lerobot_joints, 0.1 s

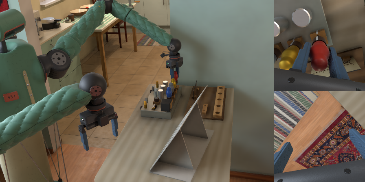R joints 89 17 -70 88 -92 110 -110, 797 68 330, 0 0 -100, 0 100 0, 110. L joints 42 125 -76 102 112 -59 -22, 273 930 128, 0 0 -100, -6 100 0, 33. Torso joints 582. Base. Camera 1647 -379 972, -73 53 -44, 62 78 -8
{"right_j1.pos": 88.9, "right_j2.pos": 17.2, "right_j3.pos": -69.7, "right_j4.pos": 88.2, "right_j5.pos": -92.0, "right_j6.pos": 109.7, "right_j7.pos": -109.5, "right_grip.pos": 100, "left_j1.pos": 42.2, "left_j2.pos": 125.1, "left_j3.pos": -76.2, "left_j4.pos": 102.4, "left_j5.pos": 111.9, "left_j6.pos": -59.0, "left_j7.pos": -22.0, "left_grip.pos": 30, "t1.pos": 581.9, "forward.pos": 0.0, "left.pos": 0.0, "turn_left.pos": 0.0}

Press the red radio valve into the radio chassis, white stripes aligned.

{"right_j1.pos": 88.9, "right_j2.pos": 17.1, "right_j3.pos": -69.7, "right_j4.pos": 88.1, "right_j5.pos": -92.0, "right_j6.pos": 109.7, "right_j7.pos": -109.6, "right_grip.pos": 100, "left_j1.pos": 42.2, "left_j2.pos": 125.0, "left_j3.pos": -76.2, "left_j4.pos": 102.3, "left_j5.pos": 111.9, "left_j6.pos": -59.0, "left_j7.pos": -22.0, "left_grip.pos": 21, "t1.pos": 581.9, "forward.pos": 0.0, "left.pos": 0.0, "turn_left.pos": 0.0}
